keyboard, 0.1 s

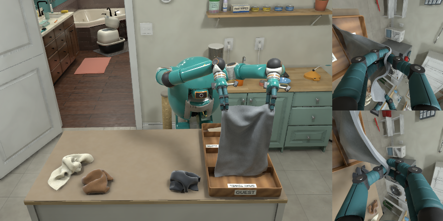R 252 690 1259, 4 62 -79, -7 -78 -62, 0, tips 0 -7 146, 12 6 147, -12 3 146. L 467 690 1237, -20 61 -76, -6 -79 -61, 0, tips 0 6 143, 12 -6 145, -12 -6 145. Base. Camera 1878, -2 48 87, 100 3 0

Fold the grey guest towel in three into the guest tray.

R> f2 s1 L> f1
